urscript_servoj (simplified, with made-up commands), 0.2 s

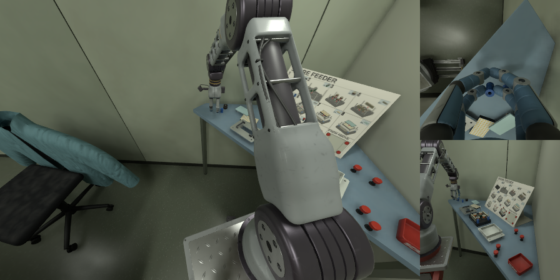R joints 6 48 77 0 55 14, 969 -73 52, 0 0 -100, 94 -35 0, 0, tips 18 -5 146, 18 6 147, -18 13 146, -18 -15 146. Torso joints 355. Base. Camera 307 166 527, 66 -21 -73, -30 -95 0
servoj([0.1085, 0.8421, 1.3434, -0.0006, 0.9584, 0.2458])
rq_move(255)
set_thumb([0.018, -0.005, 0.146])
set_index([0.018, 0.006, 0.147])
set_middle([-0.018, 0.013, 0.146])
set_ring([-0.018, -0.015, 0.146])
set_torso([0.355])
set_base([0.000, 0.000, 0.0000])

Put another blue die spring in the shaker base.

servoj([0.1214, 0.7918, 1.4089, -0.0007, 0.9433, 0.2374])
set_thumb([0.018, 0.004, 0.142])
set_index([0.018, -0.009, 0.140])
set_middle([-0.018, 0.002, 0.141])
set_ring([-0.018, -0.003, 0.141])
